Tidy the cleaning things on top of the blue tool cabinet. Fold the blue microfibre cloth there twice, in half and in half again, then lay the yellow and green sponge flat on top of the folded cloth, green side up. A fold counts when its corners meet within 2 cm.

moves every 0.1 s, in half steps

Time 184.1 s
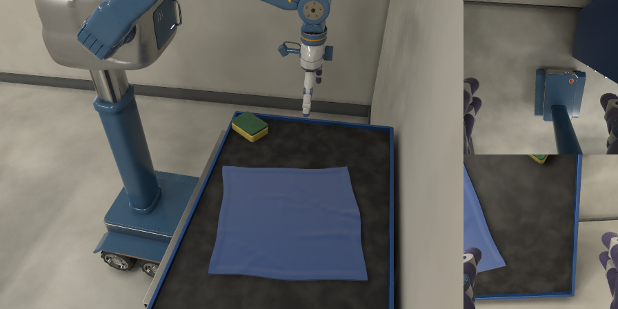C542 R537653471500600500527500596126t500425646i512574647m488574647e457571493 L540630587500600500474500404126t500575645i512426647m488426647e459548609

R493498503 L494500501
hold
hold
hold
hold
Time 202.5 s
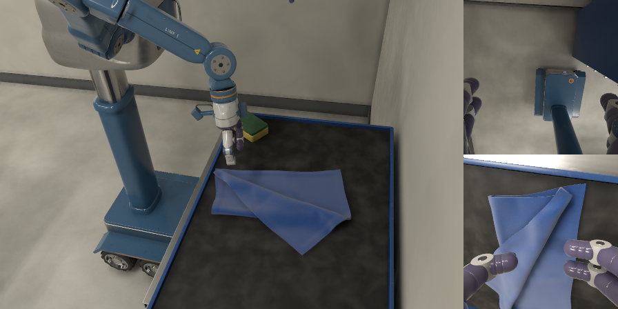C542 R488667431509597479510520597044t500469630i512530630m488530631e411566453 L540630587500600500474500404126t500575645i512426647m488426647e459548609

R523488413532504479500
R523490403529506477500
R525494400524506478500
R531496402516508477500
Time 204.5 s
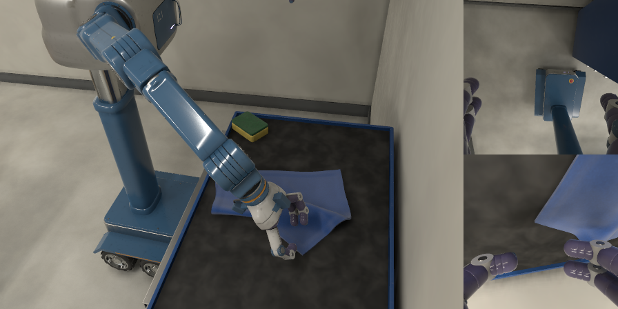C542 R520677377553585492533488593044t500469630i512530630m488530631e434602442 L540630587500600500474500404126t500575645i512426647m488426647e459548609

R502548511499528504500
R496548509499520504500
R490542507
R486530505
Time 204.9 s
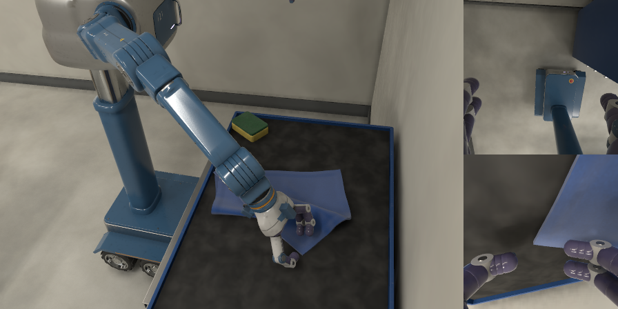C542 R522687378549586487544489589044t500469630i512530630m488530631e438605443 L540630587500600500474500404126t500575645i512426647m488426647e459548609

R485524504498502499500
R485512507
hold
hold
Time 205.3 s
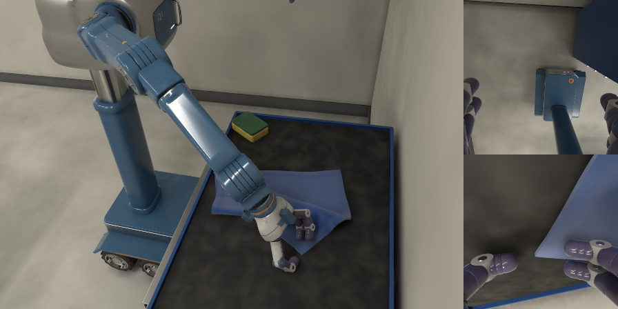C542 R522690378550586487544488589044t500469630i512530630m488530631e439607443 L540630587500600500474500404126t500575645i512426647m488426647e459548609

hold
hold
hold
R486494505
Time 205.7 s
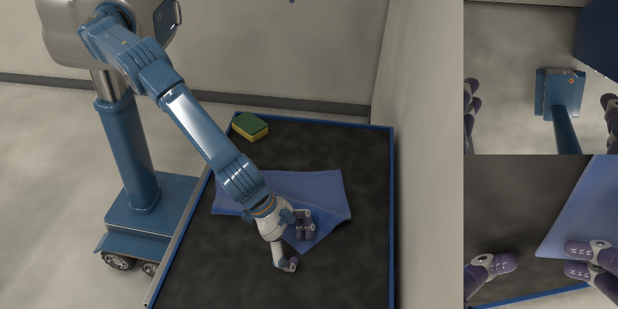C542 R522690378550586487544488589044t500469630i512530630m488530631e439607443 L540630587500600500474500404126t500575645i512426647m488426647e459548609

hold
hold
R486494505
hold
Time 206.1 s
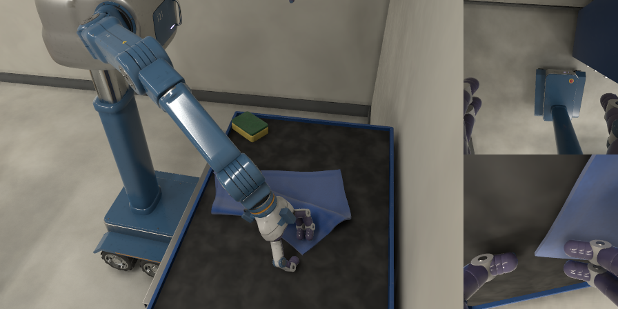C542 R522690378550586487544488589044t500469630i512530630m488530631e439607443 L540630587500600500474500404126t500575645i512426647m488426647e459548609

hold
R486498505
R485500504
hold
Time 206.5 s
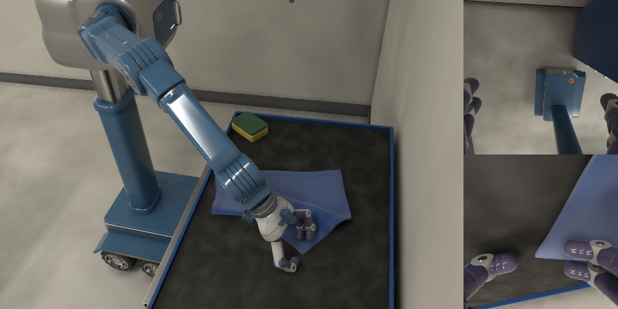C542 R522690378550586487544488589044t500469630i512530630m488530631e439607444 L540630587500600500474500404126t500575645i512426647m488426647e459548609

hold
hold
Rt500507500i500495501m500495500
R486496505
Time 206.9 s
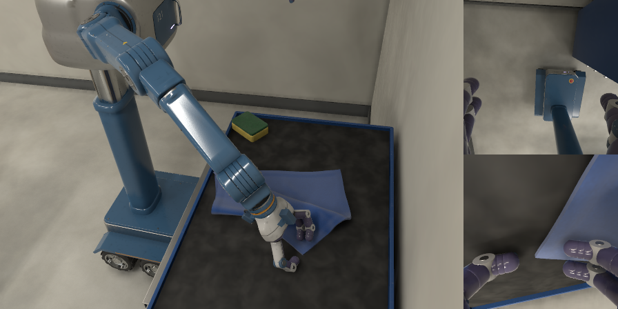C542 R522690378550586487544488589039t500472630i512528630m488528631e439607444 L540630587500600500474500404126t500575645i512426647m488426647e459548609

Rm500495500
Ri500495500m500495500
Rt500501500i500495500m500495500
Rt500497500i500495500m500495500
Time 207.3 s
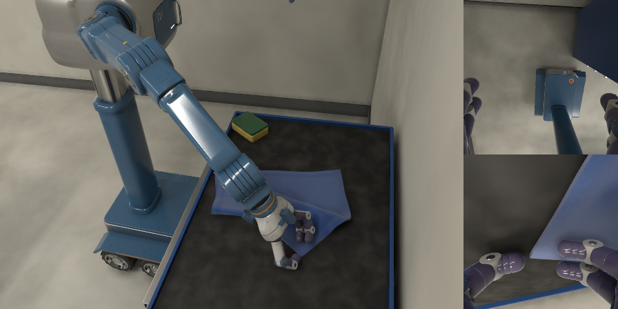C542 R522690379550586487544488589029t500476630i512523630m488522631e439607444 L540630587500600500474500404126t500575645i512426647m488426647e459548609

Ri500495500m500495500
Ri500495500m500495500
Ri500495501m500495500
Ri500495501m500495500
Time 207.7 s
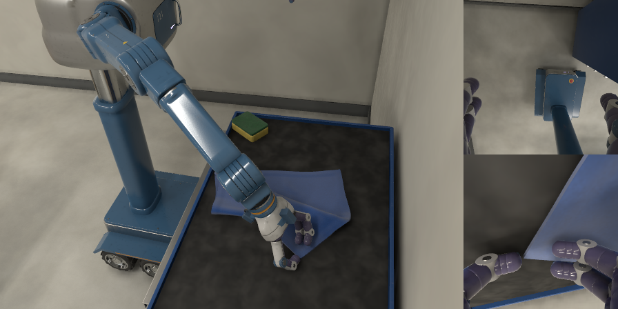C542 R522690379550586487544488589027t500473630i512518630m488516631e439607444 L540630587500600500474500404126t500575645i512426647m488426647e459548609

Ri500496501m500495500
Ri500495501m500495500
Ri500495501m500495500
Ri500495500m500495500
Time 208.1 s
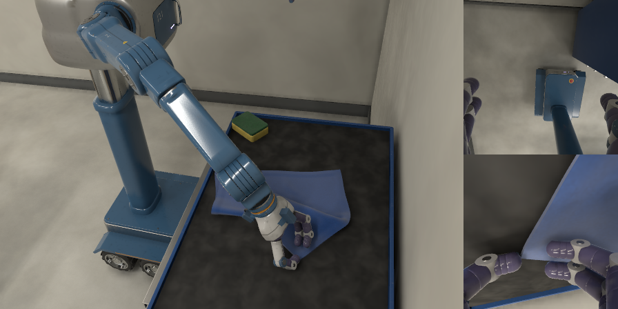C542 R522690379550586487544488589022t500473630i512513630m488511631e439607444 L540630587500600500474500404126t500575645i512426647m488426647e459548609

Ri500495500m500495500
Ri500495501m500495500
Ri500496501m500495500
Ri500496501m500495500
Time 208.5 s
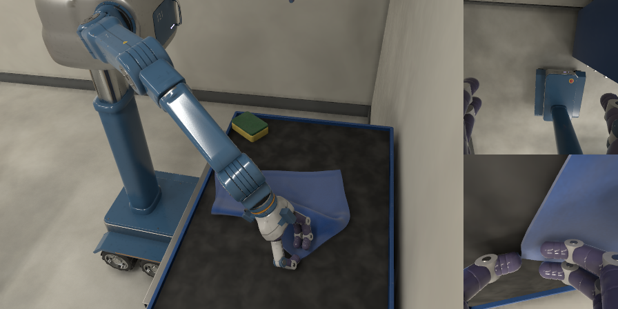C542 R522690379550586487544488589016t500473630i512507630m488505631e439607444 L540630587500600500474500404126t500575645i512426647m488426647e459548609

Ri500496501m500495500
Rt500493502i500496500
Rt500492503i500496501
Ri500496501
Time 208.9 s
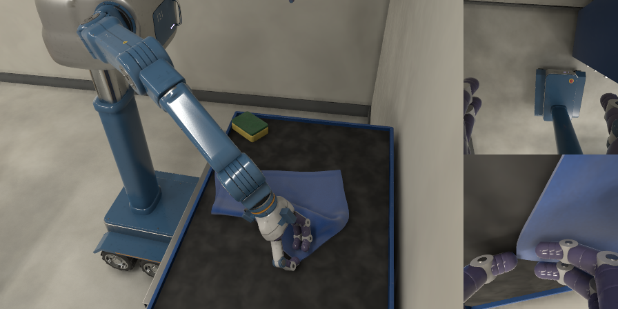C542 R522690379550586487544488589017t500468632i512503630m488501631e439607444 L540630587500600500474500404126t500575645i512426647m488426647e459548609

Rt500499501i500500501m500498498
Rt500506498i500497497m500494496
Rt500512496i500494495m500491494
Rt500513495i500493495m500491494
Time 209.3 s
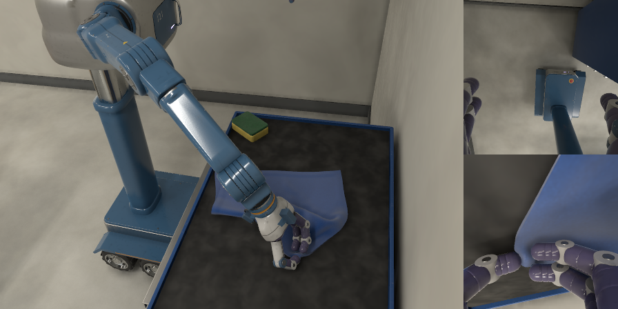C542 R522690378550586487544489589008t500472630i512500627m488496628e439607444 L540630587500600500474500404126t500575645i512426647m488426647e459548609

Rt500508497i500495498m500495497
Rt500507497i500496501m500500501
Rt500502499i500500503m500504503
Rt500502499
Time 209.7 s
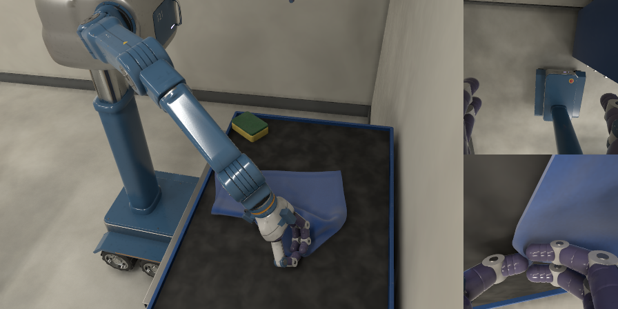C542 R522690379550586486544489589000t500480628i512495627m488494627e439607444 L540630587500600500474500404126t500575645i512426647m488426647e459548609

Rt500502499i500500501m500502501
Ri500500501
R487488508499500502500t500503498i500499500m500499499
R491474516498500506500t500505498i500498500m500498499
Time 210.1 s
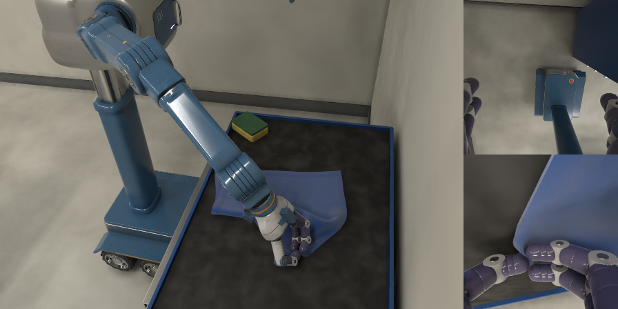C542 R522689379549586487543489589000t500481627i512496627m488495627e439607444 L540630587500600500474500404126t500575645i512426647m488426647e459548609

R497456525499500512500t500503499
R500442534499500514500t500501500i500500501m500501501
R503434544499500514500
R505434551499500514500
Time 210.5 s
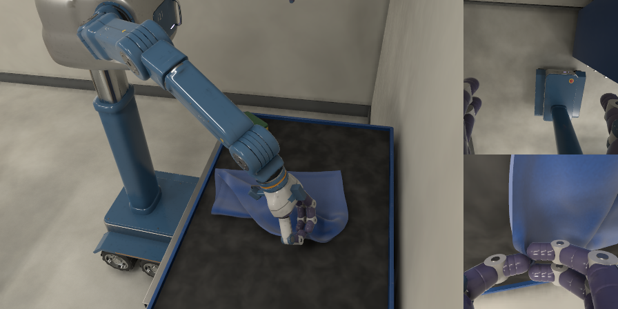C542 R525678385542590487543493590000t500481627i512496628m488495628e440600447 L540630587500600500474500404126t500575645i512426647m488426647e459548609

R506442556501502516500
R507446559503504517500
R506454566503504517500
R507464572502504518500
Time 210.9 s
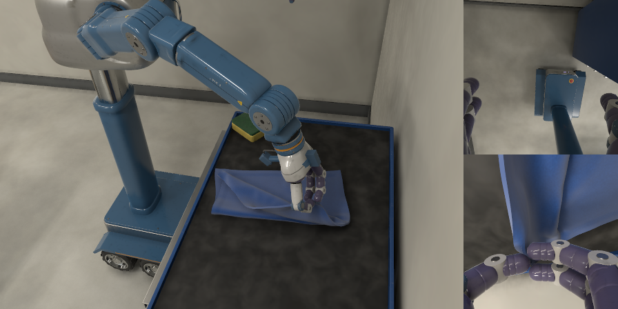C542 R531666395533593486545497589000t500481627i512496628m488496628e444592453 L540630587500600500474500404126t500575645i512426647m488426647e459548609

R508476577498504520500
R512486580490506525500
R510496579484506526500
R506506573480506525500
